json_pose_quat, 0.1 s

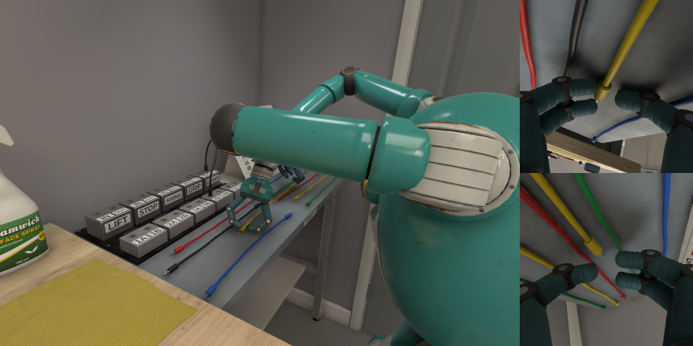R 481 -292 887, 5 -51 -86, 90 -36 26, 16, tips 0 -17 129, 12 16 131, -12 16 131. L 462 80 856, 4 50 -87, -90 -35 -25, 16, tips 0 17 129, 12 -16 131, -12 -16 131. Base. Camera 101 671 1262, 45 -83 -33, -88 -48 3
{"right": {"position": [0.481, -0.292, 0.887], "rotation": [0.237, 0.816, 0.513, -0.121], "gripper": 0.016, "thumb": [0.000, -0.017, 0.129], "index": [0.012, 0.016, 0.131], "middle": [-0.012, 0.016, 0.131]}, "left": {"position": [0.462, 0.080, 0.856], "rotation": [0.229, -0.814, 0.521, 0.120], "gripper": 0.016, "thumb": [0.000, 0.017, 0.129], "index": [0.012, -0.016, 0.131], "middle": [-0.012, -0.016, 0.131]}, "base": [0.000, 0.000, 0.000]}

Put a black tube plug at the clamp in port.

{"right": {"middle": [-0.012, 0.016, 0.130]}, "left": {"position": [0.463, 0.081, 0.853], "gripper": 0.007, "thumb": [0.000, 0.013, 0.130], "index": [0.012, -0.011, 0.131], "middle": [-0.012, -0.011, 0.131]}}
